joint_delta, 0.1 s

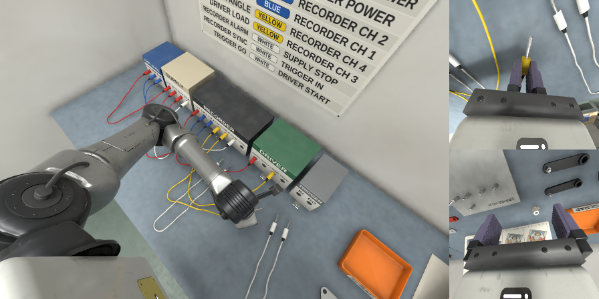R joints 8 84 -23 122 76 -81 35, 355 -446 957, 0 0 -100, 0 100 0, 94. L joints 46 38 -80 135 -138 95 62, 324 97 894, 19 -10 -98, -45 -89 0, 12. Torso joints 380. Base. Head 50 62. Camera 201 49 1510, 30 36 -88, 77 -64 0

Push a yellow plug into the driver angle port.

L497510520502507513538488 B500500500
